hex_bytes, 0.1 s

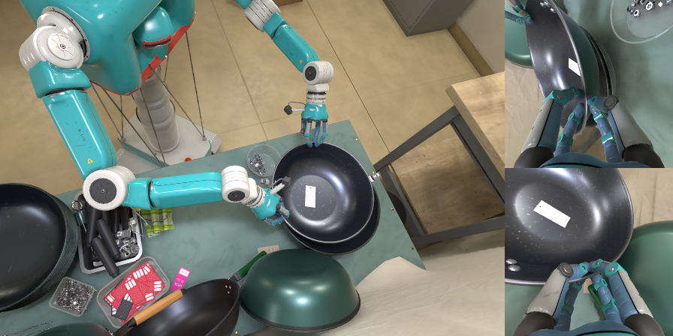R 197 818 191, 70 69 -17, -33 10 -94, 0, tips 0 -5 122, 7 0 122, 0 8 123, -12 0 122. L 305 814 432, 8 68 -73, -76 52 39, 5, tips 0 4 122, 16 0 123, 0 -15 123, -8 0 124. Camera 987, 12 92 37, 99 -13 0

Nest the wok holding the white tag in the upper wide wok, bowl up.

8048007F7800800800FFA8008008008027F380D8008008008008008008047FE7DC800800800EC48008138028168007FF8007E97FF7E5800801
